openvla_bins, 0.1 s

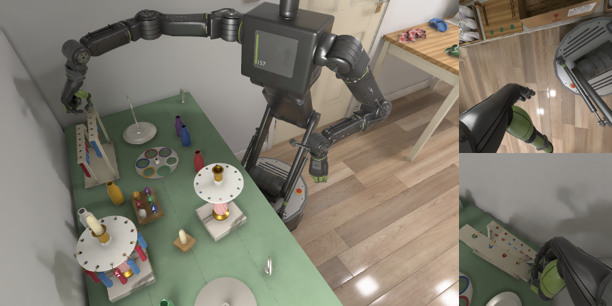R -540 -155 1031, 24 59 77, -89 45 -6, 3, tips 18 33 106, 18 59 108, 7 45 63, -10 42 56, -21 42 51. L 397 57 1221, 49 -2 87, 17 -98 -12, 96, tips 15 12 123, 21 -106 124, 4 -106 125, -13 -107 122, -28 -104 102. Base. Camera 1630, -1 -69 -73

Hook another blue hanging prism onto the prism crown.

125 127 125 128 128 128 0 128 128 128 128 128 128 128 128 128 128 128 128 128 128 128 128 128 128 128 128 128 255 128 128 128 128 128 128 128 128 128 128 128 128 128 128 128 128 128 128
